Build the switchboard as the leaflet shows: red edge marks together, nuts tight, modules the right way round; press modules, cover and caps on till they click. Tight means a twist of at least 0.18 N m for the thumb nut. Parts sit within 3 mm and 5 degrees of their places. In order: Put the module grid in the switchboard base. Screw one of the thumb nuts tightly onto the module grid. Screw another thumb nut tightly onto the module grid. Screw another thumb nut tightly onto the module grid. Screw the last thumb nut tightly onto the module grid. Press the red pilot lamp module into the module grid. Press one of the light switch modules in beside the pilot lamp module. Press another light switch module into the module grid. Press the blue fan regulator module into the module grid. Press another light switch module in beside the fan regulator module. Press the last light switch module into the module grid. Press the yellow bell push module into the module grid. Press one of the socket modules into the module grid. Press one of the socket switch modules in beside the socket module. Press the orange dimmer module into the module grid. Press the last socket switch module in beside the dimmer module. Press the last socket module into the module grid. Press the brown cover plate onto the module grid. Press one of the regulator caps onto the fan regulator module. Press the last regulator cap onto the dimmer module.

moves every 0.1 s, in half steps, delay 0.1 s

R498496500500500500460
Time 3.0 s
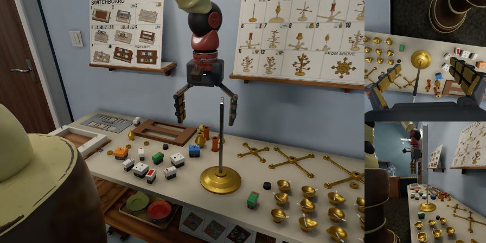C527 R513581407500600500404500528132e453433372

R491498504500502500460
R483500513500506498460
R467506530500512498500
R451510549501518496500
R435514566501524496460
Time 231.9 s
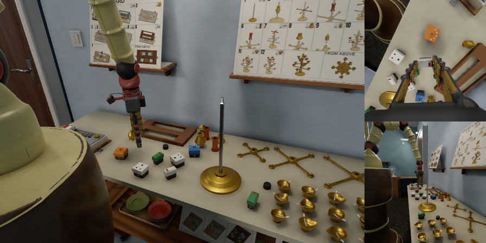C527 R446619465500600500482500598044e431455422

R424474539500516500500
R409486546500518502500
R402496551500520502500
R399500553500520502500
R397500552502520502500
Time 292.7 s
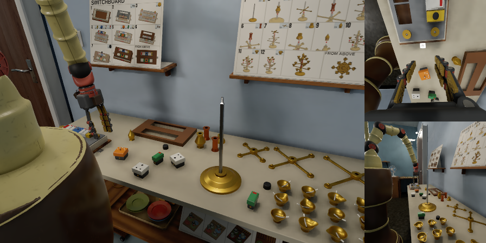C527 R408623477511599494548500588057e401463430

R590498412503502505500
R590498412503504505500
R591500415503504507500
R589500416501504506500
R585500415501504504500
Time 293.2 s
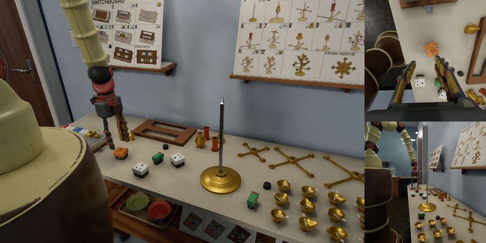C527 R433623454504600498550500586057e422456419

R580500419503504505500
R575504424503502505500
R566508440502502502500
R550514457500502502500
R528514475
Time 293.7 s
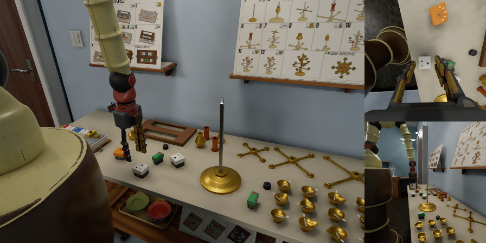C527 R450625438500600500552500585057e436455413

R511510488
hold
hold
hold
hold
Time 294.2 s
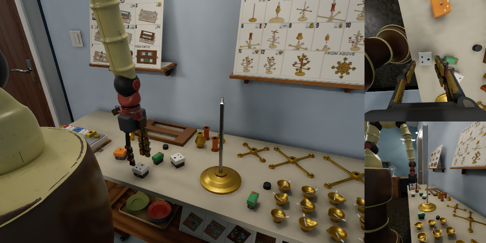C527 R453627436500600500552500585057e440457412

hold
hold
R500498500
hold
hold
R498498498
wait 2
R500504498
R500514498
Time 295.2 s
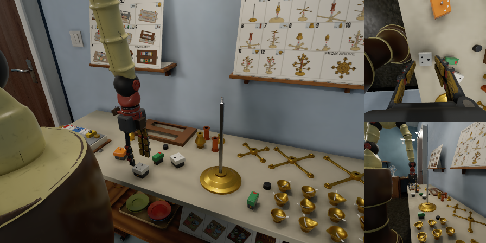C527 R452627436500600500553500585057e440457412

R500524498
R500532498
R500534498
R500530498
R500518498
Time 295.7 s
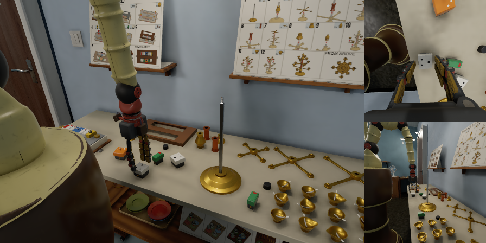C527 R453635436500600499553501585057e442464417

R498508500
hold
R498498498
hold
R500498498502500500478
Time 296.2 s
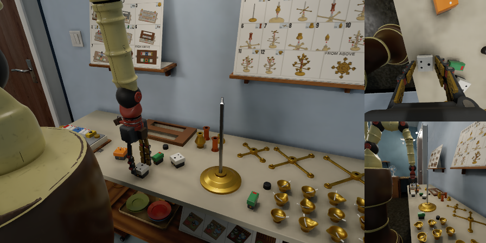C527 R453637436500600500553500585057e443465417

hold
R500496498500500500500
hold
hold
R498498498
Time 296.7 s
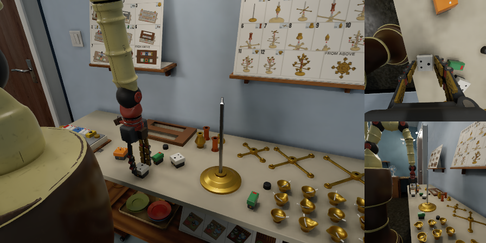C527 R453637436500600500552500585050e443465417

hold
hold
R500496498
R500488498
R500476498
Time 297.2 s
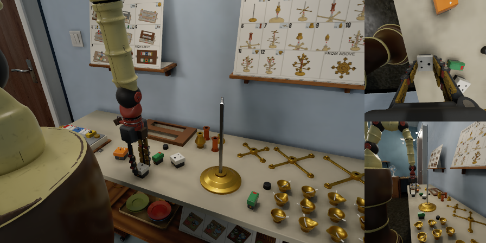C527 R453637436500600500552500585044e443465417

R498462498
R498454498
R498458500
R500468500
R500482500
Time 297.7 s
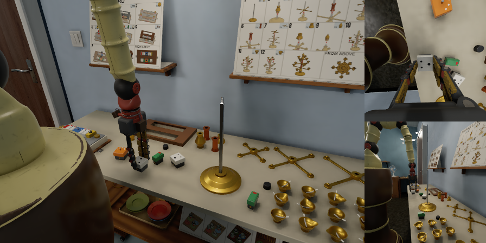C527 R452629436500600500552500585044e440458413

hold
hold
hold
R500490498
R498480498
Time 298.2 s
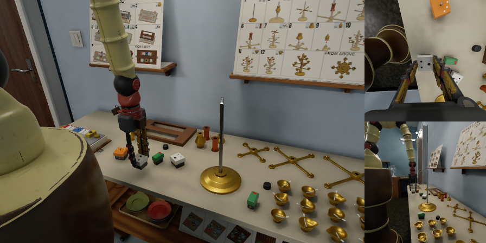C527 R453627436500600500552500585044e440456412

R494464501
R485456505
R468454518
R447462528
R426476542500498500500
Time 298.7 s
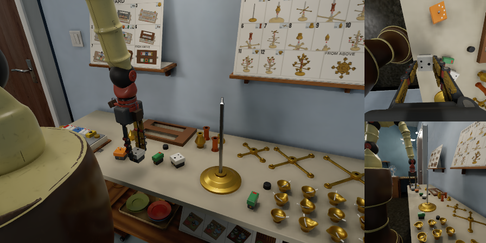C527 R449619438500600500553500585044e435450409

R409490553500496502500
R398496557
R396496556502498502500
R397498552502498502500
R399498553
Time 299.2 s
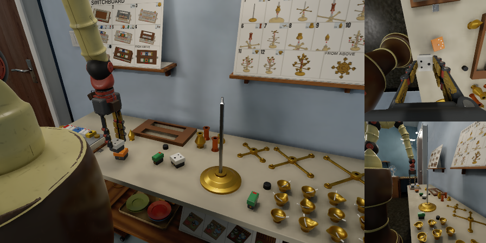C527 R426616451501600499551500586044e419449415

R399498553502498502500
R399498553502496502500
R401498555
R400498559
R400498559501498504500
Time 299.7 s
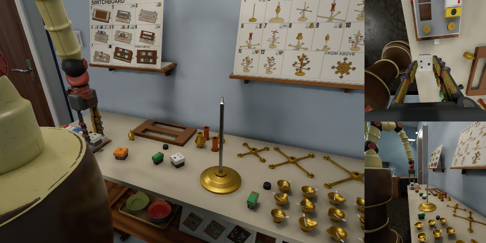C527 R400616465501600500549500587044e402452421

R400498557
R402496557502498502500
R403498555502498502500
R402496557502496502500
R400496557
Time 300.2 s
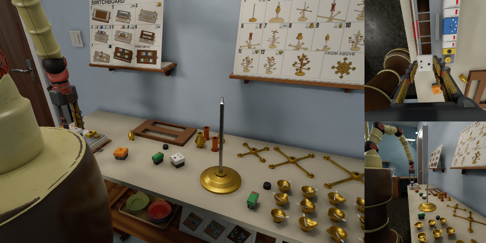C527 R372616481500600499547500588044e384459427

R400492557
R404494551500498502500
R411498547
R418506542502498502500
R438512532
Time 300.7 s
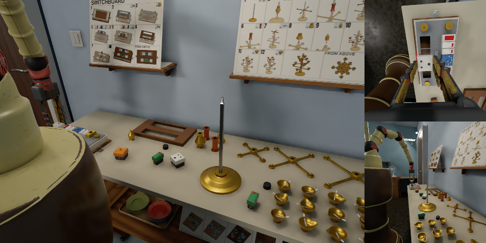C527 R349616493500600499545501589044e374466431

R461516521
R484514509
R496508501
R502502498
R502498498
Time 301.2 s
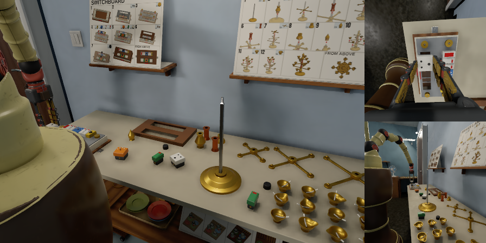C527 R339620499500600499545501589044e368472434

hold
hold
R500496498
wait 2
R503494496
hold
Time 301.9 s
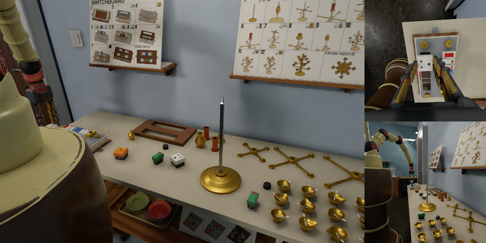C527 R339621499499600500545501589044e368473434

hold
hold
R500500498
R500506498500498500500
R501514496
R501520496
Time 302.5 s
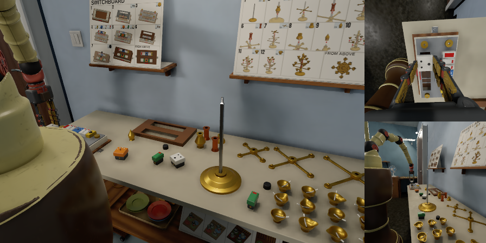C527 R339622499500600500544501590044e368473435

R503526496
R503530496
R502530498
R502528498
R500524498
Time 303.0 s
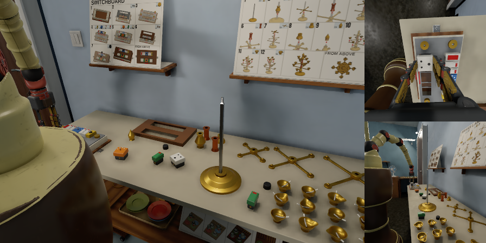C527 R339629499500600499544501590044e367479437

R500520498
R501514496
R503514496
R503516496
hold
